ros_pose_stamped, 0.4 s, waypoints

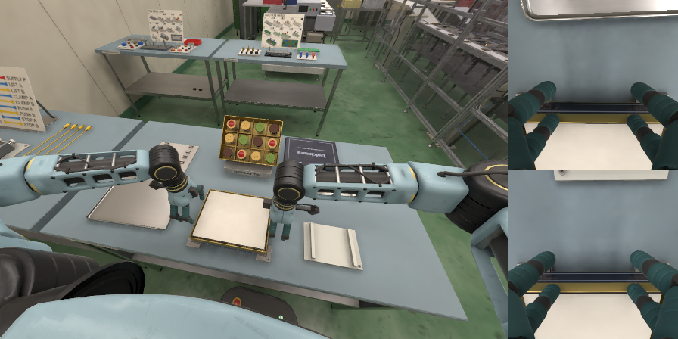R 355 2 911, 0 0 -100, -100 -9 0, 70, tips 19 -43 131, 19 43 131, -19 43 131, -19 -43 131. L 332 293 910, 0 0 -100, 100 8 0, 70, tips 18 43 131, 19 -43 131, -19 -44 131, -19 44 131. Base. Head 15 50. Camera 128 22 1427, 62 16 -77, 26 -97 0
right_pose: {position: {x: 0.3554, y: 0.0018, z: 0.9110}, orientation: {x: 0.737, y: -0.676, z: 0.002, w: 0.001}}
right_gripper: {position: 0.0697}
right_thumb: {thumb_x: 0.0186, thumb_y: -0.0432, thumb_z: 0.1312}
right_index: {index_x: 0.0186, index_y: 0.0427, index_z: 0.1311}
right_middle: {middle_x: -0.0186, middle_y: 0.0433, middle_z: 0.1311}
right_ring: {ring_x: -0.0186, ring_y: -0.0429, ring_z: 0.1311}
left_pose: {position: {x: 0.3322, y: 0.2926, z: 0.9100}, orientation: {x: 0.679, y: 0.735, z: 0.000, w: 0.002}}
left_gripper: {position: 0.0697}
left_thumb: {thumb_x: 0.0182, thumb_y: 0.0431, thumb_z: 0.1311}
left_index: {index_x: 0.0186, index_y: -0.0428, index_z: 0.1311}
left_middle: {middle_x: -0.0186, middle_y: -0.0436, middle_z: 0.1314}
left_ring: {ring_x: -0.0186, ring_y: 0.0436, ring_z: 0.1310}
base: {forward: 0.0000, left: 0.0000, turn_left: 0.000}
head: {pan: 0.259, tilt: 0.872}

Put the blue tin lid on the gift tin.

right_pose: {position: {x: 0.3551, y: -0.0045, z: 0.9214}, orientation: {x: 0.737, y: -0.676, z: 0.002, w: 0.001}}
right_gripper: {position: 0.0862}
right_thumb: {thumb_x: 0.0186, thumb_y: -0.0552, thumb_z: 0.1312}
right_index: {index_x: 0.0186, index_y: 0.0547, index_z: 0.1311}
right_middle: {middle_x: -0.0186, middle_y: 0.0553, middle_z: 0.1311}
right_ring: {ring_x: -0.0186, ring_y: -0.0549, ring_z: 0.1311}
left_pose: {position: {x: 0.3320, y: 0.2879, z: 0.9204}, orientation: {x: 0.678, y: 0.735, z: 0.001, w: 0.001}}
left_gripper: {position: 0.0863}
left_thumb: {thumb_x: 0.0182, thumb_y: 0.0551, thumb_z: 0.1311}
left_index: {index_x: 0.0186, index_y: -0.0548, index_z: 0.1311}
left_middle: {middle_x: -0.0186, middle_y: -0.0556, middle_z: 0.1314}
left_ring: {ring_x: -0.0186, ring_y: 0.0556, ring_z: 0.1310}
base: {forward: -0.0001, left: 0.0002, turn_left: 0.000}
